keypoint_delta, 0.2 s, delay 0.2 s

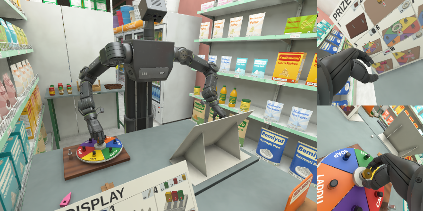R -296 456 741, -1 100 -1, 67 0 -75, 31, tips 13 17 104, 21 60 105, 5 60 105, -8 36 47, -18 35 43. L 383 418 909, 0 100 0, -71 0 70, 31, tips 13 -17 105, 20 -61 106, 6 -61 106, -9 -34 56, -18 -33 50. Base. Camera 540, 1 32 95, 100 -3 0

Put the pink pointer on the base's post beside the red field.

R500498499479501450526500550t500496500i499504500m500504500r499499506l500499505 L501500500504501496497501503t501500500r500500500l500500500 B500500500
